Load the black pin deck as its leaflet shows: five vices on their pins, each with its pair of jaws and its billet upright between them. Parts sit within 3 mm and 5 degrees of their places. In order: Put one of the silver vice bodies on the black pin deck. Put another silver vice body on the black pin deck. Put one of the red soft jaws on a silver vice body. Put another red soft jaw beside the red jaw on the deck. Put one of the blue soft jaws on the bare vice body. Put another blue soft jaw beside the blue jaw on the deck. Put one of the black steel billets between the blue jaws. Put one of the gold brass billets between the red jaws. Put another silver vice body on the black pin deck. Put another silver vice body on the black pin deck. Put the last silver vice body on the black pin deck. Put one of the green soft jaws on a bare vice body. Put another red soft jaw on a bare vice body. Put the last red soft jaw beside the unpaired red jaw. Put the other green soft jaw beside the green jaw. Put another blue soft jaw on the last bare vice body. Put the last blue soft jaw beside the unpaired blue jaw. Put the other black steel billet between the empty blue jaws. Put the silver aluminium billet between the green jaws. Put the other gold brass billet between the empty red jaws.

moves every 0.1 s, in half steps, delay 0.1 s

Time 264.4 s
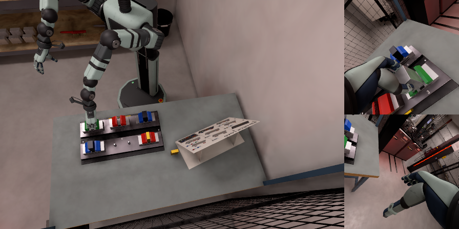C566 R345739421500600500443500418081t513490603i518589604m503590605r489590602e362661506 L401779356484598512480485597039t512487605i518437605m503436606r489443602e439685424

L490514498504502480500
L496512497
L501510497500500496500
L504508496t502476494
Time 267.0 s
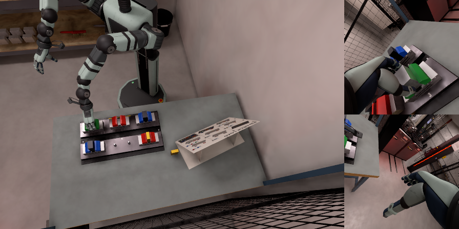C566 R345739421500600500443500418081t513490603i518589604m503590605r489590602e362661506 L399785357499600499479501598054t513495605i517428606m503428606r489429602e433694425

hold
L503492501t500499500r500502500e506502490
L503484501e510498488
L503470501e513488494
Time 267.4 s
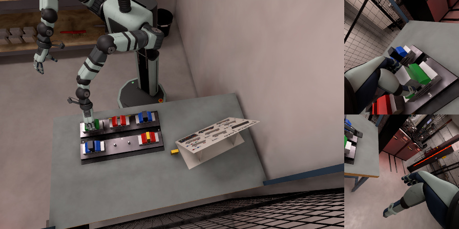C566 R345739422500600500443500418081t513490603i518589604m503590605r489590602e362661506 L399784357499600499479501598053t513494605i517428606m503428606r490427602e433693424

L504452503e513476500
L504438503t500497500m500503500r500503500
L504438503t500495500i500504500m500505500r500505500
L504448503i500508500m500505500r500505500
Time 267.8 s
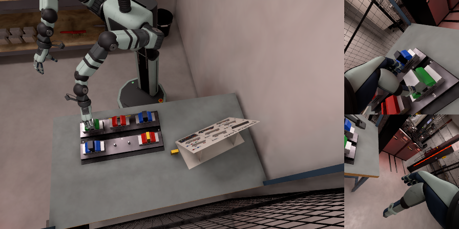C566 R345739421500600500443500418081t513490603i518589604m503590605r489590602e362661506 L399774357499600499479501598051t513493605i517428606m503429606r490428602e436688424

L504466503t500495500i500509500m500506500r500505500
L503480501t500496500i500503500m500505500r500505500
Lt500496500i500503500r500505500
Lt499500500m500501500
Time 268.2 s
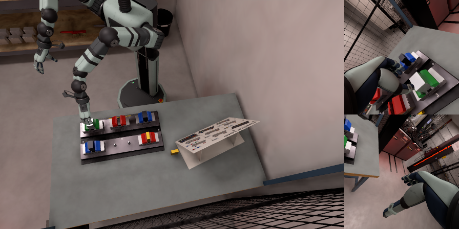C566 R345739422500600500443500418081t513490603i518589604m503590605r489590602e362661506 L399768357499600499479501598039t513487605i517436606m503436606r490435602e438684426

Lt500494499i500506499m500502499
Lt500499500i500501500m500501500
Lt500498500
hold
hold
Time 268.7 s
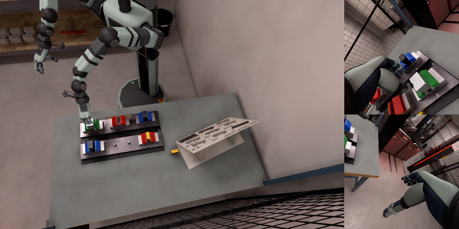C566 R345739422500600500443500418081t513490603i518589604m503590605r489590602e362661506 L399768357499600499479501598034t513484604i517438606m503438606r490437602e438683426

L505500502
hold
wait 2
B500502499
B498509496
